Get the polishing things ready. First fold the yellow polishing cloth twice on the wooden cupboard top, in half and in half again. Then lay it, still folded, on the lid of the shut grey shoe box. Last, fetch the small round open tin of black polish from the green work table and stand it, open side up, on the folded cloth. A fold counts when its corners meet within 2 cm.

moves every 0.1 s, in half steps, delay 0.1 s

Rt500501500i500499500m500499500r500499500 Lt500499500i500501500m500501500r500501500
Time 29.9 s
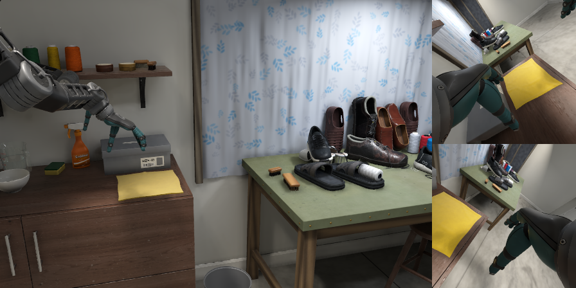C517 R417611586500600500596500527096t515488623i521606624m504606625r487607622e382541490 L376611651500600500404501473096t515512623i521394624m504394625r487393622e267529640

R498492485t500512501i500488501m500488500r500488500 L517492490t500489501i500512501m500512500r500512500
R493478460t500512501i500486501 L542482473t500488501i500514501r500512500
R490468439t500514501i500487500m500488500r500489500 L565472457t500486501i500513500m500512500r500512500
R489464433t500513500i500488500m500488500r500488500 L574468452t500487500i500512500m500512500r500512500
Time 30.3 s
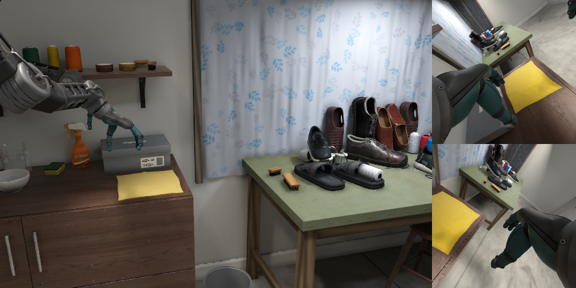C517 R416608581500600500596500527080t515499624i521593625m504595625r488596622e382541486 L382608647501600500404501473080t515501624i521407625m504405625r487404622e270531639

R489460430t500512500i500488500m500488500r500488500 L574464448t500488500i500512500m500512500r500512500
R489458425t500512500i500488500m500488500r500489500e508490422 L568464438t500488500i500512500m500512500r500512500
R487460426t500511500i500488500m500488500r500488500e509484423 L554464425t500489500i500512500m500512500r500512500
R488462431t500510500i500489500m500488500r500488500 L539462415t500490500i500511500m500512500r500512500
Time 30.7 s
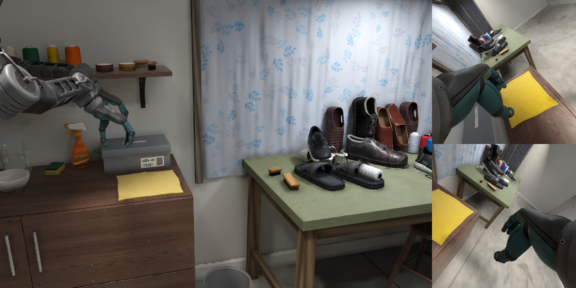C517 R414600566500600501596500527050t515514625i521578625m504580625r488581622e383541469 L396601635500600500404501473050t515486625i521422625m504420625r488419622e281540634

R487464434t500509500i500495500m500493500r500490500 L521464409t500491500i500505500m500505500r500505500
R489466437t500502500i500496500m500495500 L509466407498498501500t500498500i500504500m500505500r500505500
R490468443498500501500t500503500m500497500 L498468404t500497500m500504500
R492470447t500503499i500496499r500499500 L490470404t500497499i500503499m500502499r500503500
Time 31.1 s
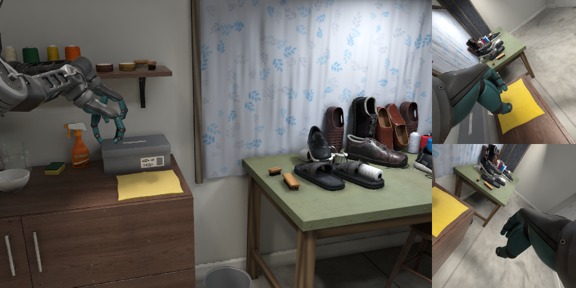C517 R411592552500600501596500527032t515523625i521569625m504570625r488570622e383537455 L401593616500600500404500473033t515478625i521431625m504429625r488429622e286545625

R491472449t501514497i500492498m500496499 L484472405t501485497i500508498m500504499
R491474449t500501500i500501500m500499500e501474451 L482472406t500495499i500502500m500502500
R492474451 L483472403t501491498i500505499m500504499
R492472451 L483472403t499507501i500495501m500499500
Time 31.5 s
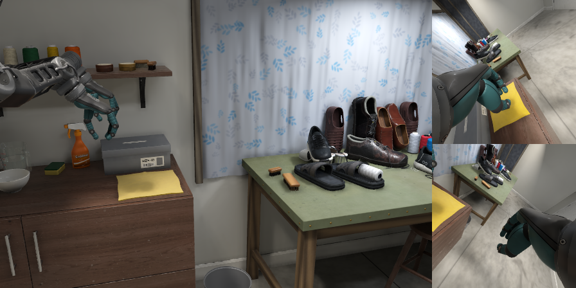C517 R410586541500600500596500527022t515529624i521565625m504567625r488569622e382533444 L397587596500600500404500473019t516468623i521436625m504433625r488431622e285548614

R493480465m500501500 L487478429t499507502
R497490483 L494490466
Lm500499501
hold
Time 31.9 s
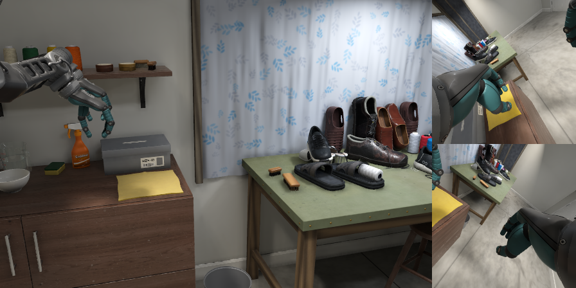C517 R409583535500600500596500527028t515525624i521568625m504568625r488569622e382529436 L395583584500600500404500473028t515475625i521432625m504432625r488431622e285550606

hold
B501500502
B503500507
B507500514
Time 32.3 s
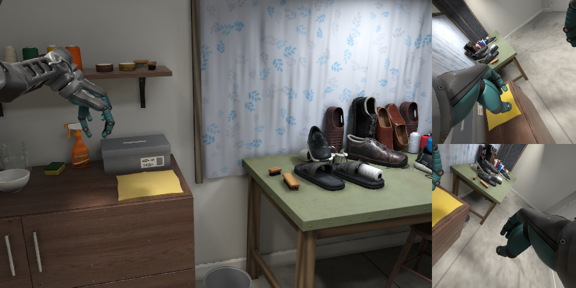C517 R409583536500600500596500527028t515525624i521568625m504569625r488569622e382529437 L395583584500600500404500472028t515475625i521432625m504432626r488431622e285550606

B510500521
B514500528
B518499535
B522498542
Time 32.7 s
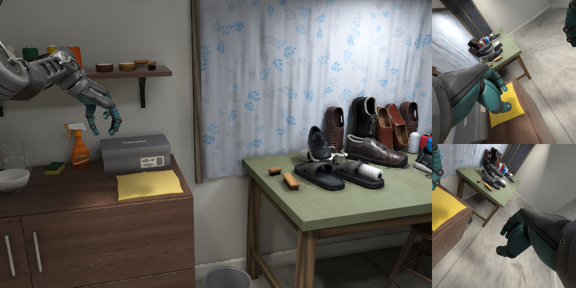C517 R413583543500600500594500534028t515525624i521568625m504569625r488569622e391529442 L396583591500600500406500466028t515475625i521432625m504432626r488431622e285550605

B526497548
B529497553
B533495559
B536492564
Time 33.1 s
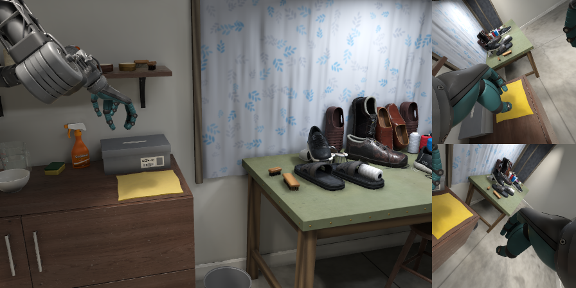C517 R422583560500600500588500547028t515525624i521568625m504569625r488569622e413529455 L399583604501600500412500453028t515475625i521432625m504432626r488431622e286550603

R502500499 B540490569
B543487573
B545483577
L501500497 B547480580
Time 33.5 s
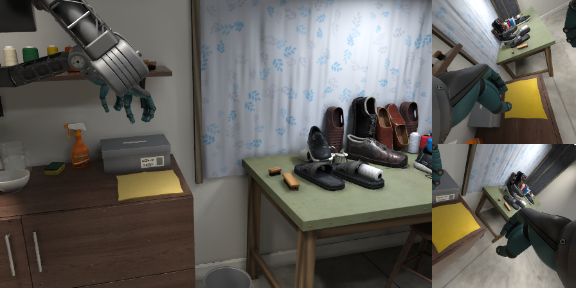C517 R433583583500600500577500564028t515525624i521568625m504569625r488569622e445529478 L401583622501600500423500436028t515475625i521432625m504432626r488431622e291550597

B548477583
B549472585
B548468587
B547465587
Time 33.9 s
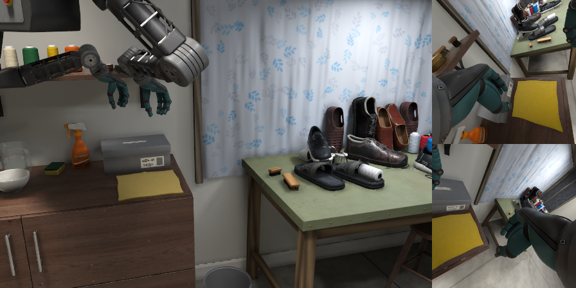C517 R443583608500600500559500581028t515525624i521568625m504569625r488569622e479529510 L403583638501600500441500419028t515475625i521432625m504432626r488431622e301550589

B545462587
B542459587
B538457587
B535456585
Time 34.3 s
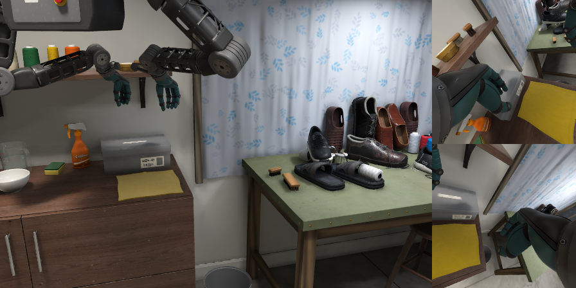C517 R450583632500600500537500593028t515525624i521568625m504569625r488569622e509529546 L403583650501600500464500407028t515475625i521432625m504432626r488431622e317550577

B531456583
B527456580
B522457577
B518459573
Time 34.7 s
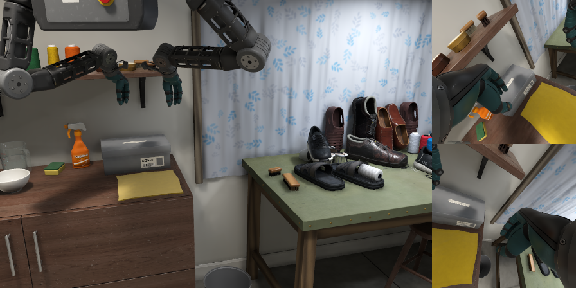C517 R452583649500600500513500599028t515525624i521568625m504569625r488569622e530529581 L402583656501600500487500401028t515475625i521432625m504432626r488431622e336550565

B515462569
B512464564
B509467559
B507471554
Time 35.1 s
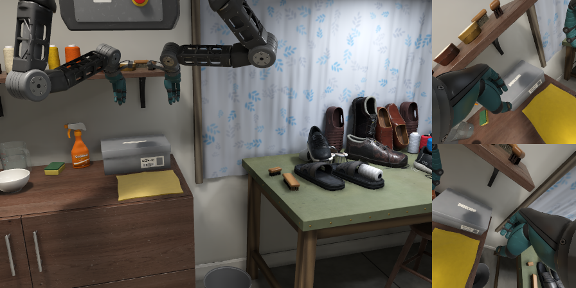C517 R450583659500600500494500600028t515525624i521568625m504569625r488569622e541529609 L400583656501600500507500400028t515475625i521432625m504432626r488431622e354550554

B505475548
B503479541
B501482535
B501486528
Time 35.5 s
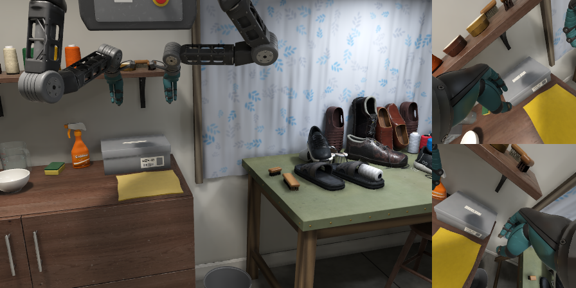C517 R448583663500600500480500598028t515525624i521568625m504569625r488569622e544529628 L399583654500600500520500402028t515475625i521432625m504432626r488431622e367550546

B501489521
B500493514
B500497507
hold
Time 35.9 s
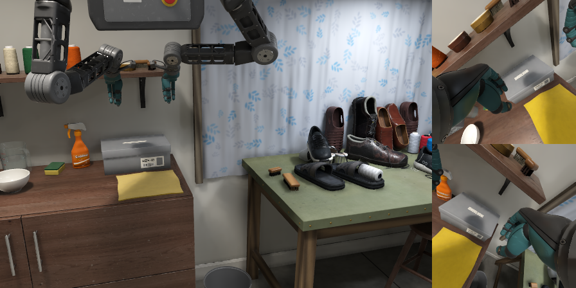C517 R447583665500600500475500597028t515525624i521568625m504569625r488569622e545529636 L398583652500600500526500403028t515475625i521432625m504432626r488431622e374550542

hold
hold
hold
hold
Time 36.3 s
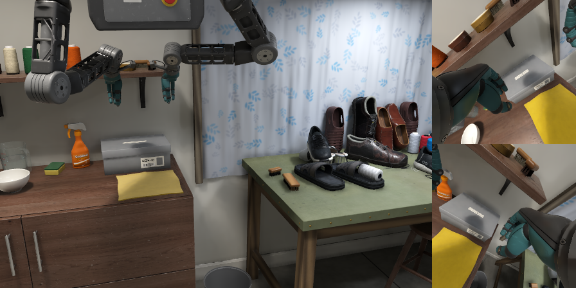C517 R446583665500600500475500597028t515525624i521568625m504569625r488569622e545529636 L398583652500600500526500403028t515475625i521432625m504432626r488431622e374550542

R500504500 L500504500
R500510500e500510500 L500510500e500510500
R500520500e500522500 L500520500e500522500
R500530500e500534500 L500530500e500534500
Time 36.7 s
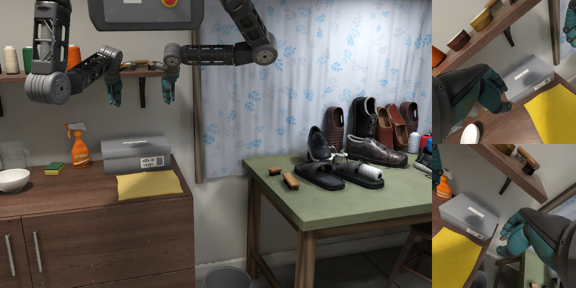C517 R446585665500600500475500597028t515525624i521568625m504569625r488569622e545529636 L398585652500600500526500403028t515475625i521432625m504432626r488431622e374550542

R500538500e500540500 L500538500e500540500
R500548500e500544500 L500548500e499542498
R500556500e499546498 L500556500e499542498
R500550500e499544498 L500550500e499542498
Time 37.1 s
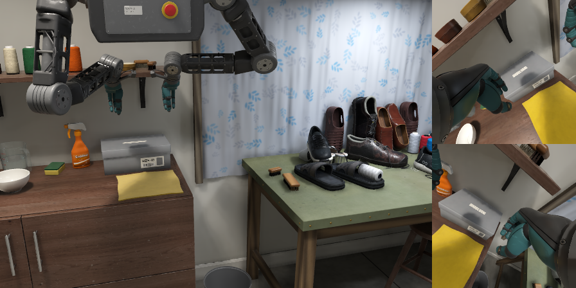C517 R446594665500600500475500597028t515525624i521568625m504569625r488569622e545537636 L398594652500600500526500403028t515475625i521432625m504432626r488431622e374558542

R499544498e500542500 L500542500e500542500
R500540500e500542500 L500540500e502542499
R500542500e500544500 L500544500e502542499
R500540500e500542500 L500542500e500542500
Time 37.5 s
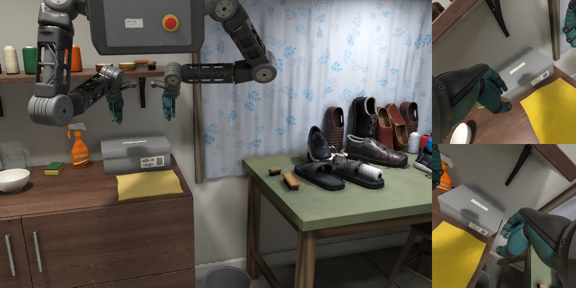C517 R446603665500600500475500597028t515525624i521568625m504569625r488569622e544546636 L398603652500600500526500403028t515475625i521432625m504432626r488431622e374567542

R500542500e500542500 L500542500e500542500
R500542500e500542500 L500540500e500542500
R500544500e500542500 L500542500e500542500
R500542500e500542500 L500540500e500542500
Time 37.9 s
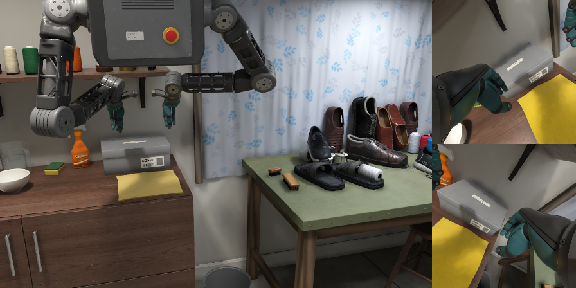C517 R446612665500600500475500597028t515525624i521568625m504569625r488569622e544555636 L398612652500600500526500403028t515475625i521432625m504432626r488431622e374576542

R500542500e500542500 L500542500e500542500
R500540500e500542500 L500542500e500542500
R500542500e500542500 L500542500e500542500
R500540500e500542500 L500540500e500542500
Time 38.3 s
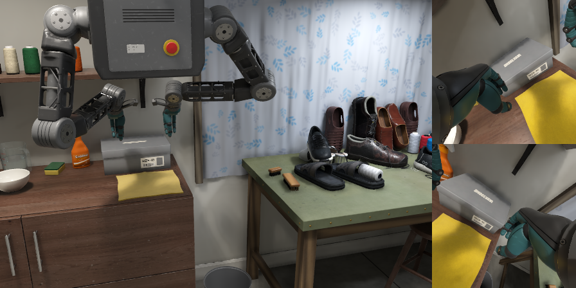C517 R446621665500600500475500597028t515525624i521568625m504569625r488569622e544564636 L398621652500600500526500403028t515475625i521432625m504432626r488431622e374585542

R500540500e500542500 L500540500e500542500
R500540500e500542500 L500540500e500542500
R500542500e500542500 L500542500e500542500
R500542500e500542500 L500542500e500542500
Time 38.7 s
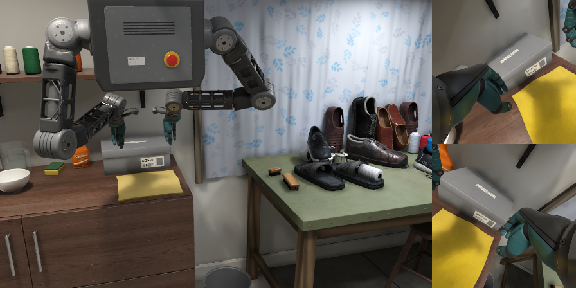C517 R446630665500600500475500597028t515525624i521568625m504569625r488569622e544573636 L398630652500600500526500403028t515475625i521432625m504432626r488431622e374594542

R500542500e500542500 L500542500e500542500
R500542500e500542500 L500542500e500542500
R500540500e501542502 L500540500e500542500
R500534500e501540502 L500534500e500544500
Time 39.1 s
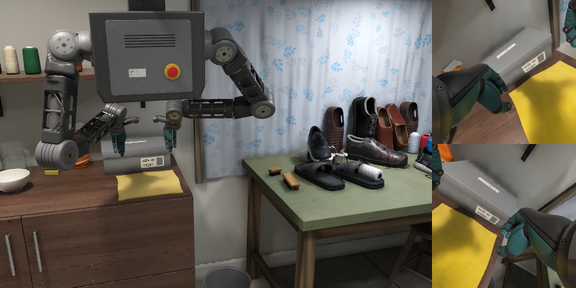C517 R446639665500600500475500597028t515525624i521568625m504569625r488569622e544582636 L398639652500600500526500403028t515475625i521432625m504432626r488431622e374602542

R500526500e502536503 L500526500e499540503
R500516500e501522502 L500516500e499524503
hold
hold
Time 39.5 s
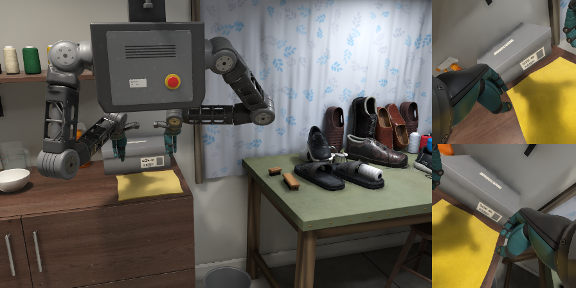C517 R446643665500600500475500597028t515525624i521568625m504569625r488569622e545589636 L398643652500600500526500403028t515475625i521432625m504432626r488431622e374610542

hold
hold
R500500500
R499506505 L499508505
R491526524503498501500 L494526522
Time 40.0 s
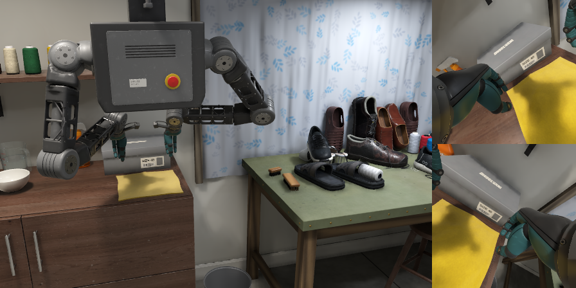C517 R446643665500600500475500597028t515525624i521568625m504569625r488569622e545589636 L398643652500600500526500403028t515475625i521432625m504432626r488431622e374610542

R484546540 L487544538503498501500
R480554549503498501500 L483554547505496501500
R478558550504498502500 L483558547
R480564549505498501500 L485564546503498501500
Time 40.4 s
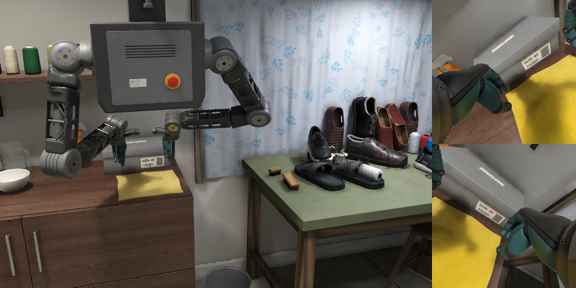C517 R443653673500600502473498596028t515525624i521568625m504569625r488569622e541591637 L395653660500600502527502404028t515475625i521432625m504432626r488431622e374611547

R485566541505498501500 L486566540504498502500
R491564524 L491564524
R497554506 L498554508
R500534500 L500534500
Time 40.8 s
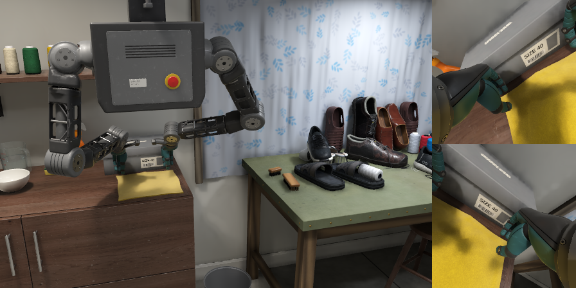C517 R440666680499600504472496596028t515525624i521568625m504569625r488569622e535594637 L393666667498600503528504404028t515475625i521432625m504432626r488431622e375612553

R500516500 L500516500
R501508502 L500508500
R500508500 L500506500
R500508500 L500506500
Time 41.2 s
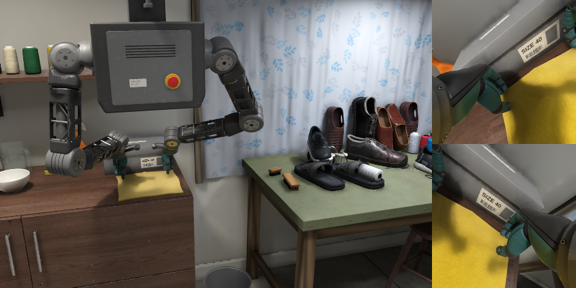C517 R440670680499600504472495596028t515525624i521568625m504569625r488569622e534596636 L393670667498600504528504404028t515475625i521432625m504432626r488431622e375612553

R500508500 L500508500
R500508500 L500508500
L500508500
L500508500
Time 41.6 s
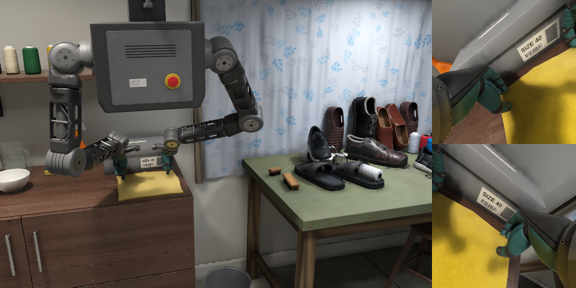C517 R440670681499600504472496596029t514525624i521568625m504568625r488569622e533596635 L393671667498600504528504404028t514475625i521432625m504432625r488431622e376612553

Rt501501500 Lt501499499m500499500
L499508498t502498499
hold
Rt502501500 Lt502498500
Lr500506500
Rt501505500i500496500m500495500r500495500 Lt502490498i500505499m500502499
Lt503477494i500512497m500506498
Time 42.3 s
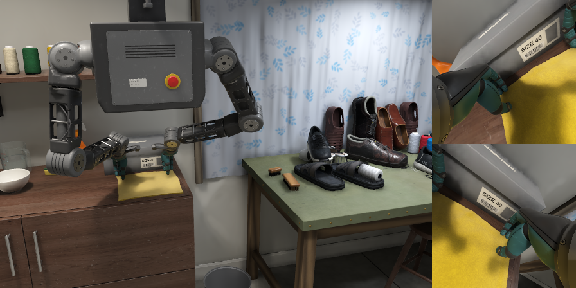C517 R440670681499600504472496596029t514525624i521568625m504568625r488569622e533596635 L393671667499600504528504404028t514476624i521432625m504432625r488432622e376612554

Ri500496500m500495500r500494500 Lt504466487i499519494m500510497r500502500
Rt501505500i500496500m500495500r500494500 Lt503471487i499518494m500510497r500502500
Ri500496500m500495500r500494500 Li499515495m500508498r500504500
Rt500505500i500495500m500495500r500494500 Lt503479489i500516494m500507498r500504500
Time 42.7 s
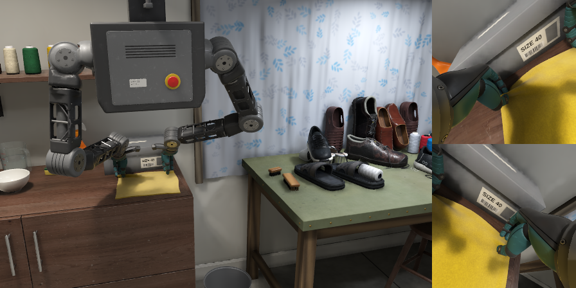C517 R440670681499600504472496596020t515528624i521564625m504562625r488562622e533596635 L393671667499600504528504404000t516456619i520441623m504441622r488438622e376612554

Rt500505500i500495500m500495500r500494500 Lt503478488i500518493m501507498r500504500
Rt500506500i500495500m500495500r500494500 Lt503477488m501507498r500504500
Rt501506500i500495500m500495500r500494500 Li498519493m500507498
Rt501507500i500495500m500495500r500494500 Lt502476487r500503500
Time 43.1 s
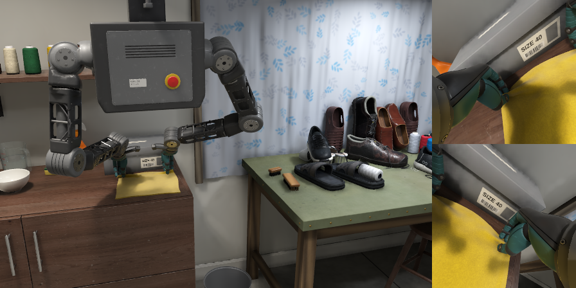C517 R439670681499600504472496596010t514531625i521558625m504556625r487554622e533596635 L393671667498600504528505404000t518456620i522442624m505444623r488443622e376612553

Rt501502500i500494500m500494500r500494499 Lt502475487i498520492m500508497
Rt501502499i500493499m500494499 Lt503474486i499521491m501508497r500502500
Ri500492498m500494499 Lm501508497r500502500
Rt502515496i499493497m500497498 Lt502473486i497521491m501508497r500502500
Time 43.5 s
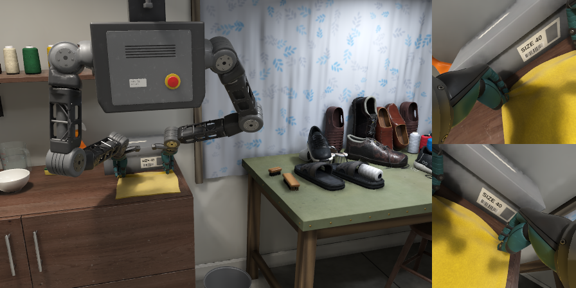C517 R439670681498600504472496596004t514532625i521553626m504551626r487547621e533596635 L393671667498600504528505404000t518456621i522442625m504445623r488446622e376612553

Rt504530489i498486494m501494496 Lm500508497
Rt506542480i498480489m501491494 Lt501472485i495521491m500508497r500501500
R504500495t507541478i498478488m501489493 L504498495499500498500t499471484m500508497r500502500
R506478490496500498500t507539479i499477488 L505478488496500498500t500471484i494522490e469498499
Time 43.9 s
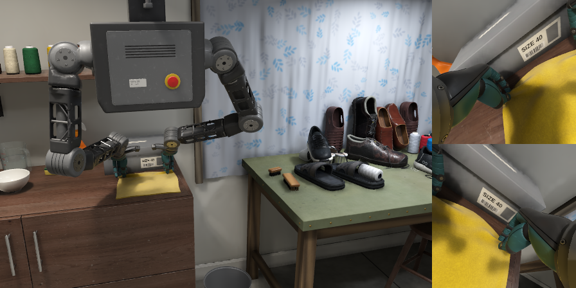C517 R439670681498600504472495596000t513536624i520552626m504550625r487547621e533596635 L393671667499600504528505404000t520456621i526443625m504449623r488448622e376612553

R508456477495500499500 L505456476495500499500i498524489e462496494
R510444466495500499500 L508442465495500499500i499525489r500501500e476492479
R516444452 L517444449e502492460
R520454435496500498500t506537480 L520454435497500499500m501507497r500501500e515490443
